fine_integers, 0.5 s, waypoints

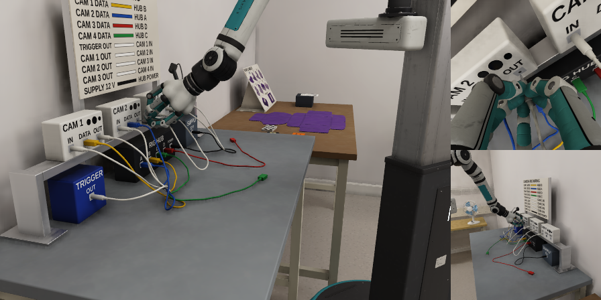R 289 717 175, 56 57 -60, -42 -43 -80, 11, tips 0 -12 144, 8 -3 143, 10 10 144, -11 9 144, -9 -3 142. Base. Camera -748 1036 401, 85 -45 -29, -47 -88 0
28904,71742,17519,-20841,8495,-4220,1066,0,-1155,14376,832,-292,14252,1019,981,14404,-1097,917,14420,-924,-320,14184,0,0,0

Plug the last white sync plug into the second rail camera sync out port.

29520,72314,17577,-20845,8499,-4219,0,0,-703,14131,144,-83,13841,235,315,13877,-194,220,13820,-424,-118,13883,15,15,0
